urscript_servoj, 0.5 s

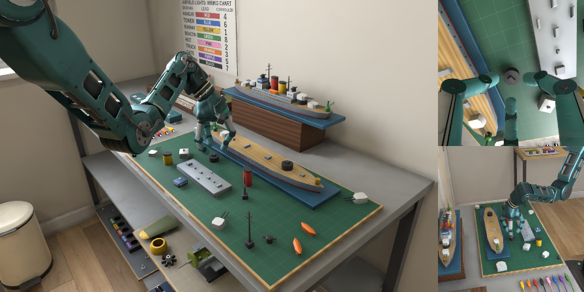R joints -32 28 86 -40 -100 -114, 507 184 60, 1 0 -100, -69 72 0, 41, tips 0 -29 152, 25 14 153, -25 14 153. Torso joints 691. Base. Camera 57 -527 491, 49 74 -46, 82 -57 -5
servoj([-0.5561, 0.4820, 1.4979, -0.6921, -1.7469, -1.9881])
rq_move(184)
set_thumb([0.000, -0.029, 0.152])
set_index([0.025, 0.014, 0.153])
set_middle([-0.025, 0.014, 0.153])
set_torso([0.691])
set_base([0.000, 0.000, 0.0000])

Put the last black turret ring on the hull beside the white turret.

servoj([-0.5592, 0.4832, 1.4529, -0.6917, -1.7302, -1.9632])
rq_move(185)
set_thumb([0.000, -0.028, 0.152])
set_base([0.000, 0.000, 0.0001])
